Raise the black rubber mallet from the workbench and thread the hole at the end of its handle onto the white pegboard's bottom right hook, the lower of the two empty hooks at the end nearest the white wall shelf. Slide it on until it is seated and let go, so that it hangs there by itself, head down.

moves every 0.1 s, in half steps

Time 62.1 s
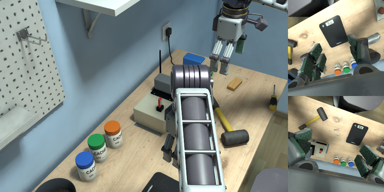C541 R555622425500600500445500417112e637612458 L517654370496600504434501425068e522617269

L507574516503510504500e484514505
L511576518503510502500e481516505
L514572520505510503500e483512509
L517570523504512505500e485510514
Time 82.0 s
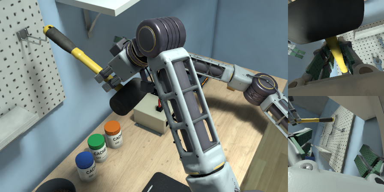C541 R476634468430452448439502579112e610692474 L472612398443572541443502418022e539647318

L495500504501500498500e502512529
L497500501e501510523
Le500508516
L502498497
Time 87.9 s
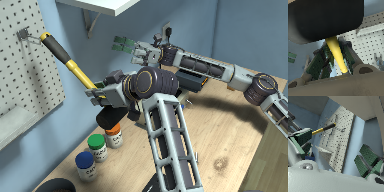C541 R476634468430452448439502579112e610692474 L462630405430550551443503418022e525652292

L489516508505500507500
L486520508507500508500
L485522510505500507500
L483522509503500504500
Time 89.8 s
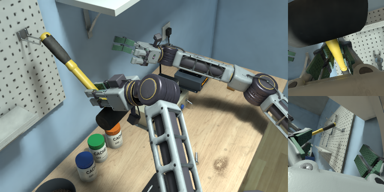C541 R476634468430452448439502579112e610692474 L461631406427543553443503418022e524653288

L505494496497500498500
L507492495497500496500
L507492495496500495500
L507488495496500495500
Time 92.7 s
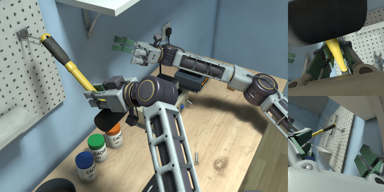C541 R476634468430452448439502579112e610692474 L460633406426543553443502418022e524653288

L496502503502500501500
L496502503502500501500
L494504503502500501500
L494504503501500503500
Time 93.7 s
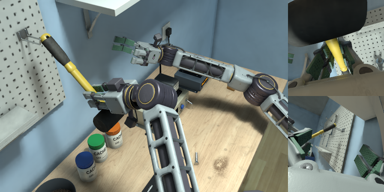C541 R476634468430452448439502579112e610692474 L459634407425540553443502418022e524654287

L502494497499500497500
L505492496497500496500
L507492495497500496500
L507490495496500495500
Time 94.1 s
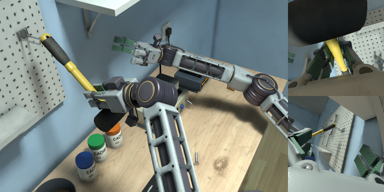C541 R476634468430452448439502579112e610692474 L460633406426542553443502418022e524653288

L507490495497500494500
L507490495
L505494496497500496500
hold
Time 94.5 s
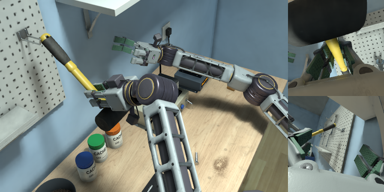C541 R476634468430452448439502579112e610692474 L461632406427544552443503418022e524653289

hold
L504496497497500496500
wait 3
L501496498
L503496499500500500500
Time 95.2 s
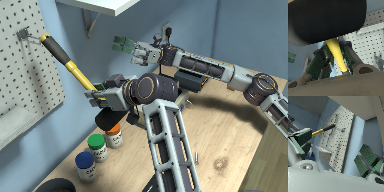C541 R476634468430452448439502579112e610692474 L461632406428545552443503418022e524653289

hold
L504494500
L506492501
hold
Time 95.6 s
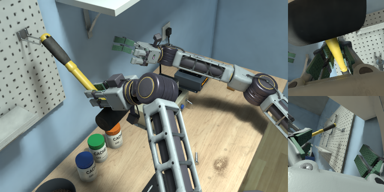C541 R476634468430452448439502579112e610692474 L461632406427545552443503418022e525653290

L506494501
hold
hold
L504494500
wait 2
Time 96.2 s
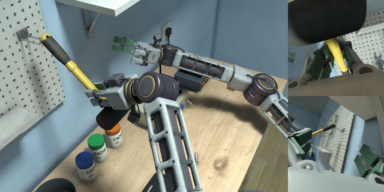C541 R476634468430452448439502579112e610692474 L461632407427545552444504417022e525653290

L504496497497502501500
L502496497
L501496494
L502496492497502498500
L502496492
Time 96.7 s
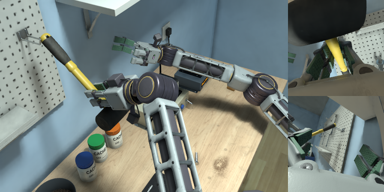C541 R476634468430452448439502579112e610692474 L461632406428546552443502418022e525653290

hold
L505498496499500497500
hold
hold
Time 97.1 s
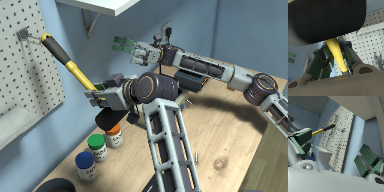C541 R476634468430452448439502579112e610692474 L461632406428546552442502418022e524653289

R504496497
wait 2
L505496498
L506496501
L508494502
L508496502
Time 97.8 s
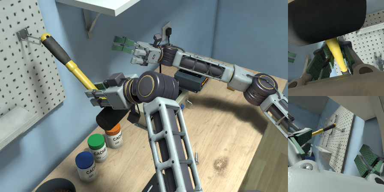C541 R476634468430452448439502579112e610692474 L461632406428546551443503418022e525653290

L508496502
L507496504
L507494504
R504498497 L507494504
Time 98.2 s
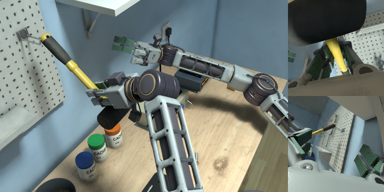C541 R476634468430452448439502579112e610692474 L462632407428547551444504417022e525652291

hold
hold
hold
L505496503497502501500
L504498505500500500500
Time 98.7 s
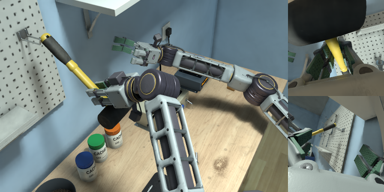C541 R476634468430452448439502579112e610693474 L462632407427546551445504417022e525652292

L504498505503498499500
L503498502503498499500
L503498504503498499500
R502496497 L504498505504498497500
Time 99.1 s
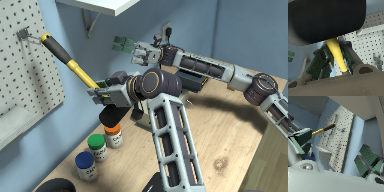C541 R476634468430452448439502579112e610693474 L462632409426545549447506415022e526652293

L505498507505498498500
L504500509505498498500
L505500512506496497500
L504500514508496498500
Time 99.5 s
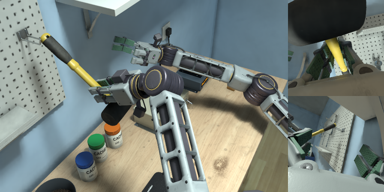C541 R476634468430452448439502579112e610692474 L463632411424544548450508414022e527651295

L504500514508496498500
L505500512509498496500
L504502514511498497500e502500508
L501502514511498497500
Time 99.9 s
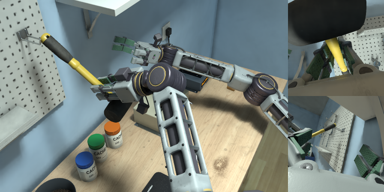C541 R476634468430452448439502579112e610693474 L464633414422543546455512412022e528650298

L503502515511498497500
L502502517511498497500
L502502517511498497500
L501502514511500497500
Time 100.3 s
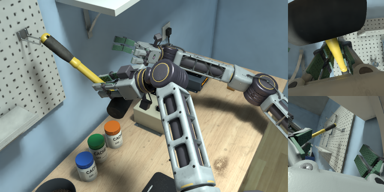C541 R476634468430452448439502579112e610693474 L465633417420542543459516410022e530649301

L501502514510502499500
L500502512510502499500
hold
hold
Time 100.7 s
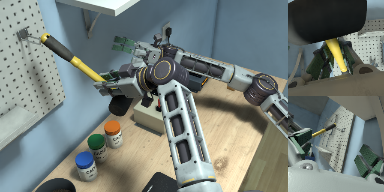C541 R476634468430452448439502579112e610693474 L465633419420541543461518410022e530649303

hold
L499502502505504498500
L501500503
L503498502505502496500
L506496501503502495500
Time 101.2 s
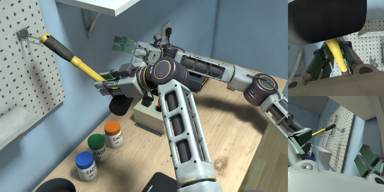C541 R476634468430452448439502579112e610693474 L466633419420542543462519410022e531649303

L507496499503502495500
L508496498501502494500
L508494498501502494500
L508496498501502494500
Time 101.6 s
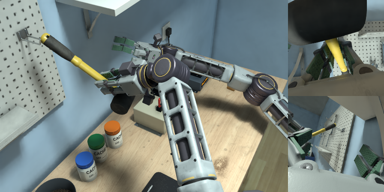C541 R476634468430452448439502579112e610693474 L466632419421544543462520410022e531649304

hold
hold
L505498498500502496500
L507496499503504495500
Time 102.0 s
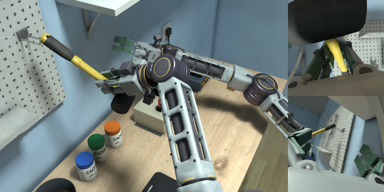C541 R476634468430452448439502579112e610693474 L467632419422544544462522410022e531649304

L506496501506504494500
L506498501506504494500
L504498500505502496500
L503498499
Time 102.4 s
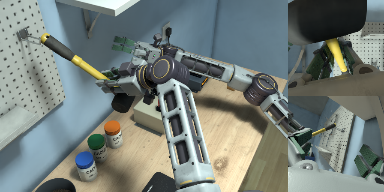C541 R476634468430452448439502579112e610693474 L467631420423543547460526412022e530649303

L503500499
L500500500501500498500
L500502500503500499500
L500502500
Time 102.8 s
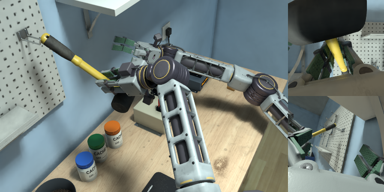C541 R476634468430452448439502579112e610693474 L467632420422542547461526412022e530649303

L499502502503502499500
L499504502
L501504503503502499500
L500504504504502500500
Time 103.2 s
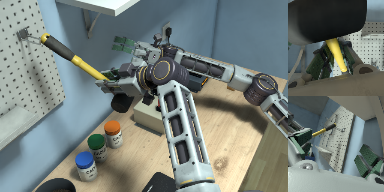C541 R476634468430452448439502579112e610693474 L466632421422541547461526412022e530649303

hold
L501502503
hold
L499504502
hold
L499502502504502497500
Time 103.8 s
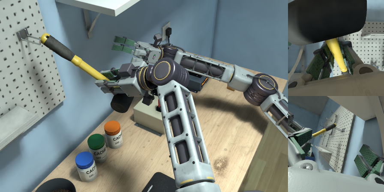C541 R476634468430452448439502579112e610693474 L466633421421540547461527412022e530649303

hold
hold
L497504496503504499500
L497504494500506500500
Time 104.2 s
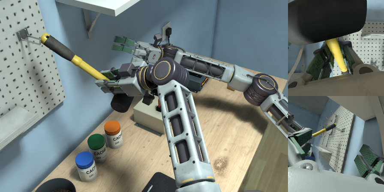C541 R476634468430452448439502579112e610693474 L466633421421540547461527412022e529649303

L496506491499508502500
L495506488497508501500
L494506485496508503500
L493508487495506504500
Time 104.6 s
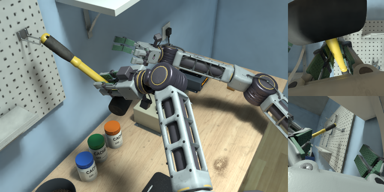C541 R476634468430452448439502579112e610693474 L465633419423539550456525414022e528650299

L493506484494506503500
L491506483493506505500
L489506482492506507500
L489506482492506507500
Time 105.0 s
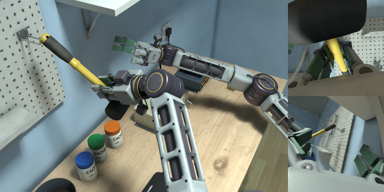C541 R476634468430452448439502579112e610693474 L464634416425539554450521416022e525652294

L489506482490504506500
L488506484490504506500
L487506483490504506500
L487506483490504506500
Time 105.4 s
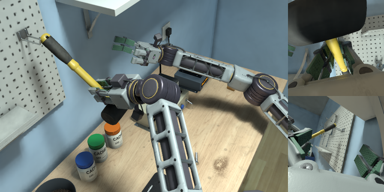C541 R476634468430452448439502579112e610693474 L462634412427540556445516418022e524653290

L487504483492504507500
L488504484492504507500
L488504484492504507500
L487504486492502507500e501500494
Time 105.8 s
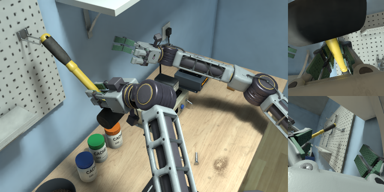C541 R476634468430452448439502579112e610693474 L461634410429540558441512420022e522655287

L489502487492500507500e502500497
L490502490492500507500
hold
L494502494
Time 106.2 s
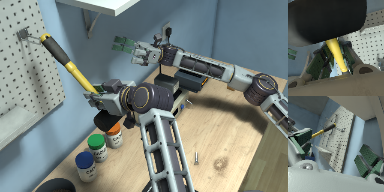C541 R476634468430452448439502579112e610693474 L459634408430540559439509421022e522655286

hold
hold
L497500496495496504500
L500498496494494503500
L501496494492494502500
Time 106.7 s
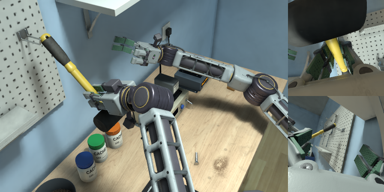C541 R476634468430452448439502579112e610693474 L459634407429541558439508421022e522655286

L502494492489494503500
L504494493489492503500
L506494494492492502500
hold
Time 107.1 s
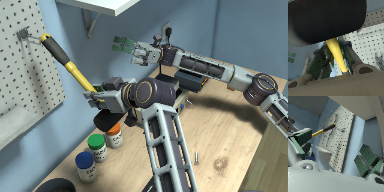C541 R476634468430452448439502579112e610693474 L459634407428543554442504419022e524653288

L503496495496498500500
L502496497
hold
hold
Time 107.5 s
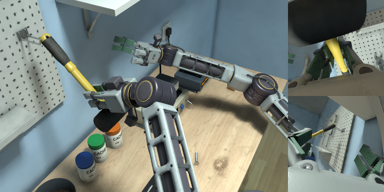C541 R476634468430452448439502579112e610692474 L459634407427543553442503418022e524653288

L498498495496500500500
L494498490494502503500
L490498485491504504500
L488498484491504504500
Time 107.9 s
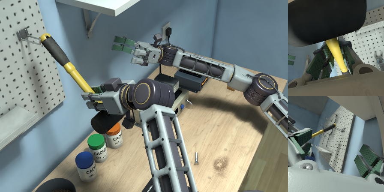C541 R476634468430452448439502579112e610693474 L458634405427543553441499420022e523654287

L486500485490504506500
L484500484490504506500
L484502484489504508500
L483502486489504508500
